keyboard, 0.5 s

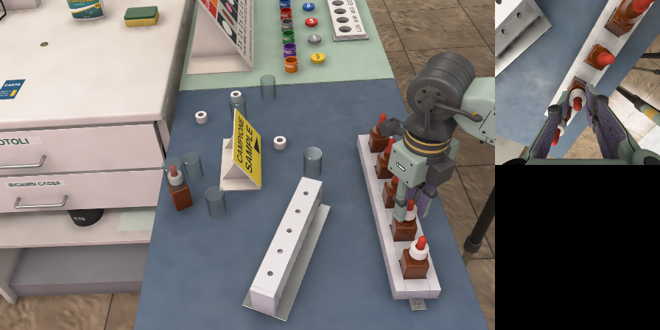R 224 617 487, 0 100 -1, 87 0 50, 25. Base. Camera 715, -6 71 70, 100 8 0

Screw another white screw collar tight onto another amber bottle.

> e21 x3
